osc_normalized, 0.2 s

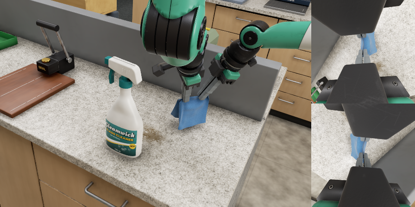R 239 -24 113, 35 26 -90, 93 3 37, 3. L 238 32 113, 36 -24 -90, -93 -2 -37, 2. Base. Camera -428 404 575, 77 -32 -55, -33 -94 8

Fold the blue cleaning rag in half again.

[0.000, 0.000, 0.000, 0.000, 0.000, 0.000, 1.00, 0.000, 0.000, 0.000, 0.000, 0.000, 0.000, 0.98, 0.000, 0.000, 0.000]
